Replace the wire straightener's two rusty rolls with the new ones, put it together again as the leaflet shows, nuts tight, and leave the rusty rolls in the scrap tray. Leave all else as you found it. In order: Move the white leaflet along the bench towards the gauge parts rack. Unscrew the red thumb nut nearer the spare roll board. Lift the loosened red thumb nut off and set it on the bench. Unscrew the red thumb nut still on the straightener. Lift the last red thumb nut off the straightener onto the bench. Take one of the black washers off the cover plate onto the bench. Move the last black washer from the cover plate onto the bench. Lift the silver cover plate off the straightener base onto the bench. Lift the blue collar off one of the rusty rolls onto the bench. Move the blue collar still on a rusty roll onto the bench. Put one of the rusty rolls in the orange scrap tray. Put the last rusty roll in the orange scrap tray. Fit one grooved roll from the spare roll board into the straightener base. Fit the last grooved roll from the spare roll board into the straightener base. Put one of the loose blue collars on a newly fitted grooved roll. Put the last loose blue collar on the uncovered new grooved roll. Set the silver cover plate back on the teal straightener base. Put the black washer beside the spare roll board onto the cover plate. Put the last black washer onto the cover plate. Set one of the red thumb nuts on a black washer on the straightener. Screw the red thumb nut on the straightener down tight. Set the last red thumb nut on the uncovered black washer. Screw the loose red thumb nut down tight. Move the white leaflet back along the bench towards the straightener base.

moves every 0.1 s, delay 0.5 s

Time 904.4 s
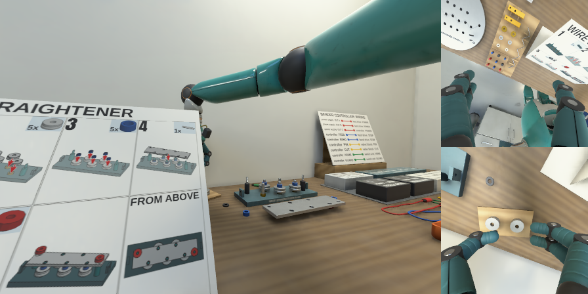C502 R477528370499600500433500426047t500468630i512531630m488531631e543466337 L384460254499600499575501566126t500575645i512426647m488426647e398436190 E459502

R500528501
R501517500
R500508499
Re499497500
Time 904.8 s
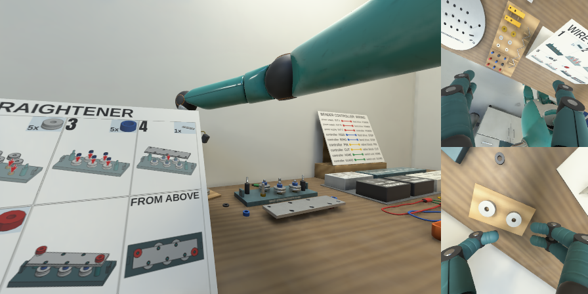C502 R470535375499600499463499407047t500468630i512531630m488531631e534473336 L384460254499600499575501566126t500575645i512426647m488426647e398436190 E459502

hold
hold
R500500500
hold
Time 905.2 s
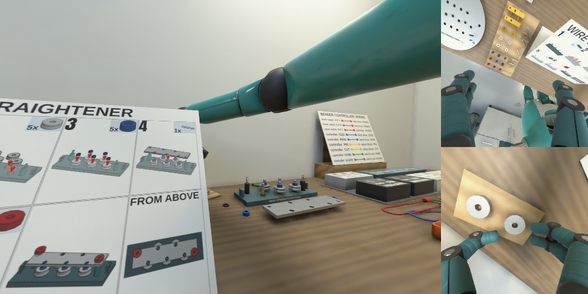C502 R470545375500600499465499406047t500468630i512531630m488531631e533478336 L384460254499600499575501566126t500575645i512426647m488426647e398436190 E459502

hold
R501505500
R502510500
R502514500
R500514500
